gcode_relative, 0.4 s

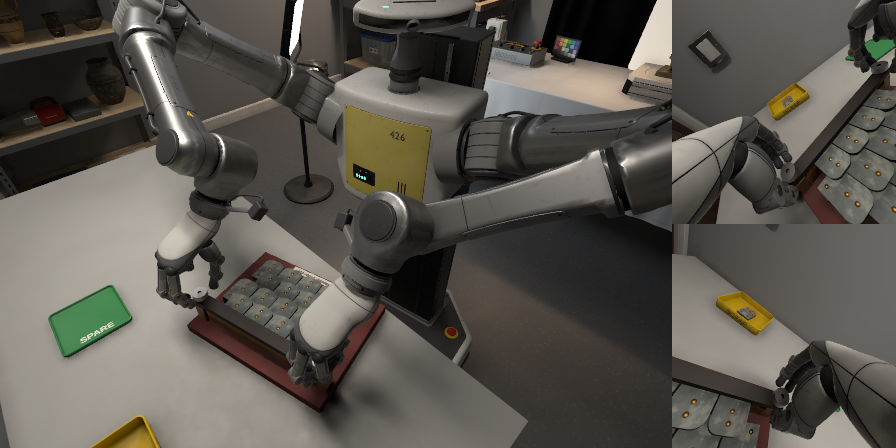R 591 -63 84, 0 -2 -100, 99 -17 1, 32, tips 15 27 134, 26 74 136, 7 75 136, -11 44 71. L 561 192 85, 0 -2 -100, -99 17 0, 32, tips 15 -26 134, 26 -75 135, 7 -75 135, -11 -44 71. Base. Camera 771 408 589, -58 -50 -64, -63 78 -4

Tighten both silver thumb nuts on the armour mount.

T1 G91 G1 X0.4 Y-1.4 Z0.0 A0.0 B0.0 C37.9 S32.1
T2 G91 G1 X0.4 Y-1.7 Z0.8 A0.1 B0.4 C37.8 S32.1
